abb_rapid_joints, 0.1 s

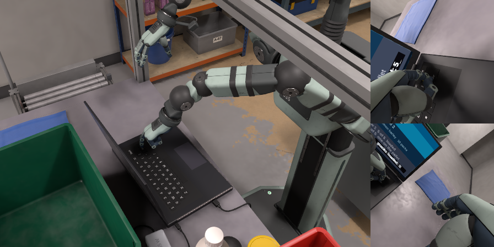R joints 169 34 34 99 56 -29 -33, 496 -264 1255, 0 0 -100, 100 0 0, 81, tips 13 -10 103, 18 89 104, 3 90 105, -11 90 102. L joints 131 -17 38 65 30 -32 -11, 580 -89 1075, -13 5 -99, -93 33 14, 0, tips 28 -65 79, 24 -92 101, 4 -34 54, -9 -32 49. Torso joints 759. Camera 887 635 1932, -34 -63 -70, -87 49 0
T_ROB_R: MoveAbsJ [169.3,33.9,34.4,99.0,56.5,-29.2,-33.1], vmax, fine, tool0;
T_ROB_R: g_MoveTo 80.6;
T_ROB_R: Set_thumb [12.5,-10.3,103.3];
T_ROB_R: Set_index [17.8,89.0,104.3];
T_ROB_R: Set_middle [3.3,89.6,105.3];
T_ROB_R: Set_ring [-10.6,89.9,102.2];
T_ROB_L: MoveAbsJ [131.3,-16.8,38.4,64.9,29.8,-32.4,-10.7], vmax, fine, tool0;
T_ROB_L: g_MoveTo 0.0;
T_ROB_L: Set_thumb [27.7,-65.5,79.0];
T_ROB_L: Set_index [23.9,-92.2,101.5];
T_ROB_L: Set_middle [4.3,-33.8,54.2];
T_ROB_L: Set_ring [-8.7,-32.0,49.5];
Set_torso [758.7];

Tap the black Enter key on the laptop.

T_ROB_L: MoveAbsJ [130.9,-16.9,38.3,65.2,29.7,-31.8,-10.5], vmax, fine, tool0;
T_ROB_L: Set_thumb [27.8,-65.2,79.6];
T_ROB_L: Set_index [23.5,-92.6,101.6];
T_ROB_L: Set_middle [4.1,-33.1,54.7];
T_ROB_L: Set_ring [-8.5,-31.2,50.0];
